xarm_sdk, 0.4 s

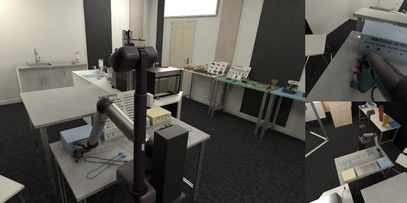R 599 267 -3, 4 47 -88, 100 -9 0, 11, tips 18 28 106, 18 65 108, 6 43 74, -10 40 66, -22 39 60. Base. Camera -643 564 901, 73 -59 -34, -61 -79 4
arm.set_servo_cartesian([599.3, 266.5, -3.3, -179.9, -28.0, 84.8])
arm.set_gripper_position(97)
arm.move_thumb(17.6, 28.5, 106.4)
arm.move_index(17.7, 65.4, 107.8)
arm.move_middle(6.4, 43.4, 73.9)
arm.move_ring(-9.8, 40.0, 66.1)
arm.move_little(-21.6, 38.8, 59.5)
base.move(0.0, 0.0, 0.0)

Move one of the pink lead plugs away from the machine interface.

arm.set_servo_cartesian([599.3, 266.8, -3.4, -179.8, -28.0, 84.7])
arm.set_gripper_position(21)
arm.move_thumb(17.5, 32.9, 106.4)
arm.move_index(18.9, 56.8, 107.8)
arm.move_middle(6.3, 43.8, 74.6)
arm.move_ring(-10.7, 40.1, 66.2)
arm.move_little(-20.8, 38.9, 59.1)
base.move(0.0, -0.2, 0.0)
